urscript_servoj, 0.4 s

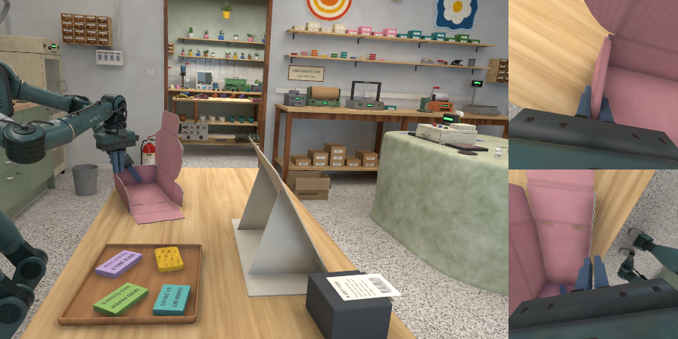R joints 63 37 -58 97 70 -102 112, 489 -172 922, 3 7 -100, -87 -48 -6, 6. L joints 72 16 -96 87 39 -77 90, 554 41 829, 54 9 -84, 16 -99 0, 9. Torso joints 386. Base. Camera 523 -1438 1244, 31 92 -24, 95 -31 5
servoj([1.0910, 0.6373, -1.0061, 1.6851, 1.2302, -1.7808, 1.9579]) # right
rq_move(241) # right
servoj([1.2602, 0.2862, -1.6669, 1.5178, 0.6876, -1.3359, 1.5678]) # left
rq_move(234) # left
set_torso([0.386])
set_base([0.000, 0.000, 0.0000])

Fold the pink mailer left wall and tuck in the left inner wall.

servoj([1.0083, 0.7789, -0.9873, 2.0523, 1.2181, -1.7068, 2.0032]) # right
rq_move(255) # right
servoj([1.2943, 0.3920, -1.6741, 1.4229, 0.8318, -0.9867, 1.0580]) # left
rq_move(245) # left
